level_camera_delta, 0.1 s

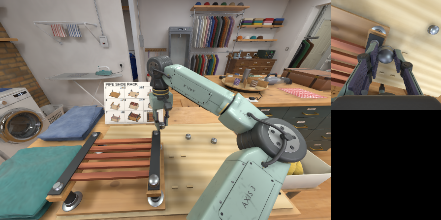R -17 318 400, 0 100 0, 93 -1 38, 30. Base. Camera 510, 0 52 85, 100 0 0

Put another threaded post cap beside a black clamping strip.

R477506496500479501470 B500500500
